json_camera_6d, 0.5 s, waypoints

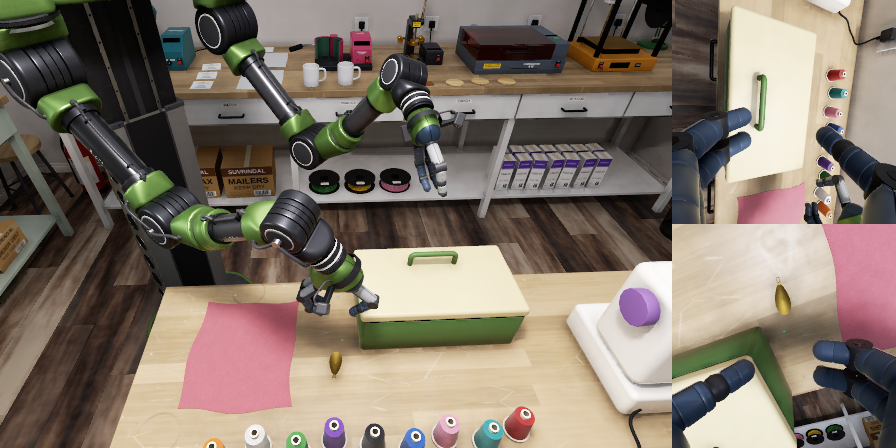R 3 166 757, 1 72 70, -98 -14 16, 44, tips 0 -31 130, 12 30 131, -12 30 131. L 202 -77 804, 28 93 25, 4 25 -97, 55, tips 0 37 145, 12 -36 146, -12 -36 146. Camera 775, 0 -76 -65
{"right": {"position": [0.003, 0.166, 0.757], "rotation": [-0.206, 0.684, -0.700, -0.979, -0.135, 0.155], "gripper": 0.044, "thumb": [0.000, -0.031, 0.130], "index": [0.012, 0.030, 0.131], "middle": [-0.012, 0.030, 0.131]}, "left": {"position": [0.202, -0.077, 0.804], "rotation": [0.961, -0.276, -0.031, 0.039, 0.246, -0.969], "gripper": 0.055, "thumb": [0.000, 0.037, 0.145], "index": [0.012, -0.036, 0.146], "middle": [-0.012, -0.036, 0.146]}}

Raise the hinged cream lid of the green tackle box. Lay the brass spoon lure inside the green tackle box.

{"right": {"position": [0.001, 0.252, 0.828], "rotation": [-0.206, 0.683, -0.701, -0.979, -0.135, 0.156], "gripper": 0.044, "thumb": [0.000, -0.032, 0.130], "index": [0.012, 0.030, 0.131], "middle": [-0.012, 0.030, 0.131]}, "left": {"position": [0.202, 0.009, 0.874], "rotation": [0.961, -0.276, -0.031, 0.039, 0.246, -0.969], "gripper": 0.057, "thumb": [0.000, 0.037, 0.145], "index": [0.012, -0.036, 0.146], "middle": [-0.012, -0.036, 0.146]}}
